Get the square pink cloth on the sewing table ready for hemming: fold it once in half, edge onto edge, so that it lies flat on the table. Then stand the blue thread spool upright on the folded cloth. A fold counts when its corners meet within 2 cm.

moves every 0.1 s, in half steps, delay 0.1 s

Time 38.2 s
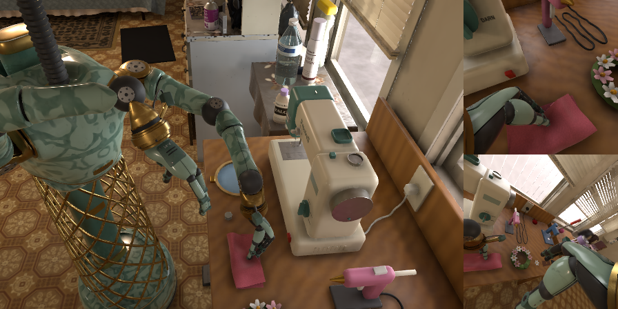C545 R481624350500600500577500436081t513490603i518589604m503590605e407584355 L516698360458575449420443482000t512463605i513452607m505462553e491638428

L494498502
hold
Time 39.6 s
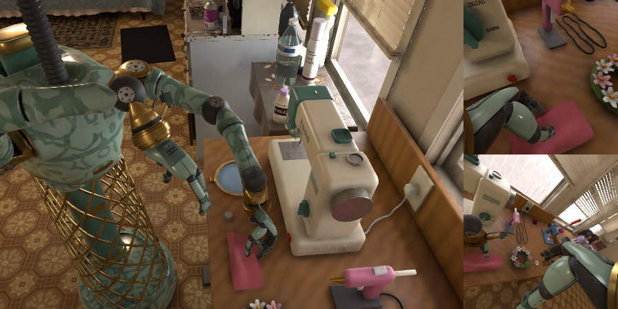C545 R481624350500600500577500436081t513490603i518589604m503590605e407584355 L518695360458575449420443482014t512480604i513442605m505464562e491637428

L508488502
L508484504t500499500
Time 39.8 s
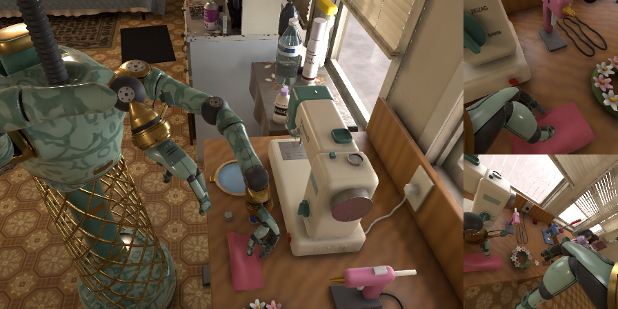C545 R481624351500600500577500436081t513490603i518589604m503590605e407584355 L519694360458575449420443482015t512480604i513442605m505464562e491636427

L504476504
L500464504
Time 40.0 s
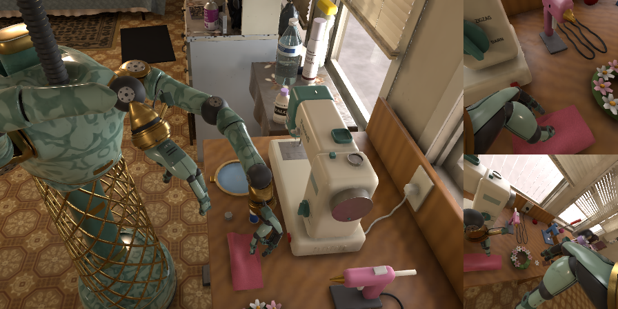C545 R481624350500600500577500436081t513490603i518589604m503590605e407584355 L521692360458575449420443482014t513480604i513442605m505464562e491636427

L496456502502500498500
L490462502504500490500
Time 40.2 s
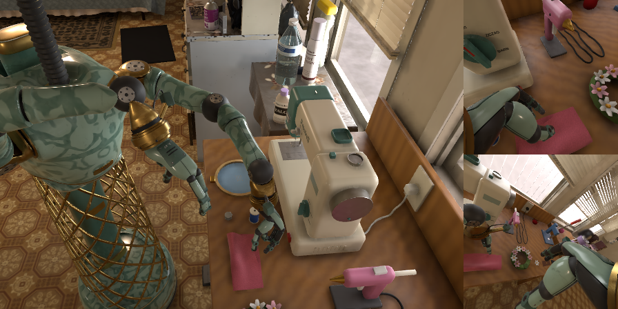C545 R481624350500600500577500436081t513490603i518589604m503590605e407584355 L521688360458575449420443482014t513479604i513442605m505464562e491634427

L484474501503502480500
L480484501505502470500
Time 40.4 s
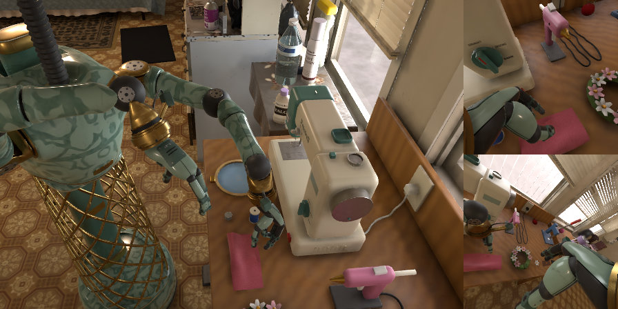C545 R481624350500600500577500436081t513490603i518589604m503590605e407584355 L520684360462578450417448482014t513479604i513442605m505464562e492631428

L480490501507502466500e502488500
L482492499507502466500e498492494
